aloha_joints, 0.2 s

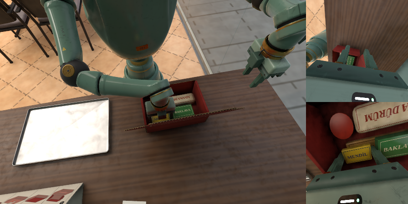R joints 65 11 -81 77 92 -103 106, 469 -21 834, 0 0 -100, 13 99 0, 79. L joints 77 42 -58 88 131 -142 -3, 521 285 1042, -4 1 -100, 99 -14 -4, 43. Torso joints 357. Base. Camera 750 -112 1482, -49 11 -86, 31 95 -5
[1.338, 0.739, -1.006, 1.532, 2.288, -2.486, -0.055, 0.39, 1.132, 0.184, -1.419, 1.352, 1.602, -1.806, 1.846, 0.72, 0.357, 0.000, 0.000, 0.000]

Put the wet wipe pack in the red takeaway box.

[1.338, 0.739, -1.006, 1.531, 2.288, -2.486, -0.055, 0.39, 1.132, 0.183, -1.419, 1.348, 1.602, -1.806, 1.844, 0.70, 0.356, 0.000, 0.000, 0.000]
